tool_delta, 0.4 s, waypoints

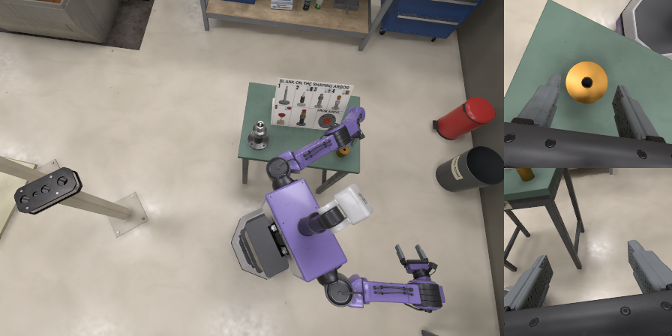R 837 1334 7, 0 46 89, 100 0 0, 94. L 591 1355 573, 5 90 -44, -99 -1 -12, 66. Base. Camera 1448, 3 95 30, 100 -3 0

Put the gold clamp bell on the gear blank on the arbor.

R500500500 L499500517500500500515 B500500500
